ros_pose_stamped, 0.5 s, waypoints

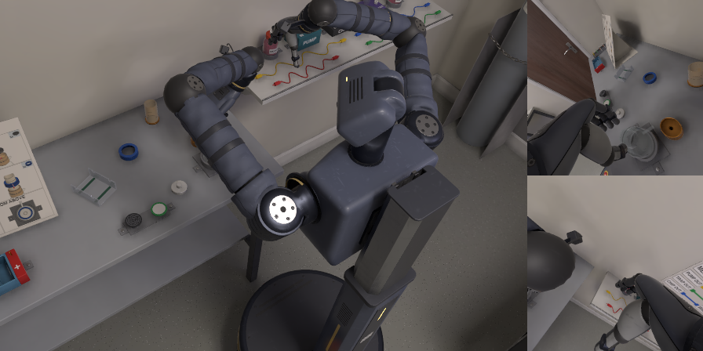R 511 -130 1133, 0 0 -100, 100 0 0, 96, tips 15 -12 123, 21 106 124, 4 106 125, -13 107 122, -28 104 102. L 506 107 976, 0 0 -100, 1 -100 0, 36, tips 15 -21 125, 21 -72 125, 4 -73 125, -12 -73 122, -27 -75 109. Base. Camera -382 665 2063, 47 -41 -78, -58 -81 8
right_pose: {position: {x: 0.5111, y: -0.1304, z: 1.1325}, orientation: {x: -0.707, y: -0.707, z: 0.000, w: 0.000}}
right_gripper: {position: 0.0960}
right_thumb: {thumb_x: 0.0150, thumb_y: -0.0121, thumb_z: 0.1231}
right_index: {index_x: 0.0211, index_y: 0.1057, index_z: 0.1242}
right_middle: {middle_x: 0.0040, middle_y: 0.1063, middle_z: 0.1253}
right_ring: {ring_x: -0.0125, ring_y: 0.1067, ring_z: 0.1216}
right_little: {little_x: -0.0281, little_y: 0.1044, little_z: 0.1022}
left_pose: {position: {x: 0.5056, y: 0.1072, z: 0.9763}, orientation: {x: -1.000, y: -0.006, z: 0.000, w: 0.000}}
left_gripper: {position: 0.0364}
left_thumb: {thumb_x: 0.0150, thumb_y: -0.0208, thumb_z: 0.1245}
left_index: {index_x: 0.0209, index_y: -0.0720, index_z: 0.1255}
left_middle: {middle_x: 0.0041, middle_y: -0.0725, middle_z: 0.1254}
left_ring: {ring_x: -0.0124, ring_y: -0.0729, ring_z: 0.1217}
left_little: {little_x: -0.0273, little_y: -0.0750, little_z: 0.1089}
base: {forward: 0.0000, left: 0.0000, turn_left: 0.000}

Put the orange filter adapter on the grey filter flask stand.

right_pose: {position: {x: 0.5112, y: -0.1306, z: 1.1325}, orientation: {x: -0.707, y: -0.707, z: 0.000, w: 0.000}}
right_thumb: {thumb_x: 0.0149, thumb_y: -0.0120, thumb_z: 0.1231}
left_pose: {position: {x: 0.5075, y: 0.1071, z: 0.9824}, orientation: {x: -0.999, y: 0.050, z: 0.001, w: 0.000}}
left_gripper: {position: 0.0609}
left_thumb: {thumb_x: 0.0150, thumb_y: -0.0048, thumb_z: 0.1245}
left_index: {index_x: 0.0209, index_y: -0.0890, index_z: 0.1255}
left_middle: {middle_x: 0.0041, middle_y: -0.0885, middle_z: 0.1254}
left_ring: {ring_x: -0.0124, ring_y: -0.0879, ring_z: 0.1217}
left_little: {little_x: -0.0273, little_y: -0.0880, little_z: 0.1089}
base: {forward: 0.0001, left: 0.0000, turn_left: 0.000}
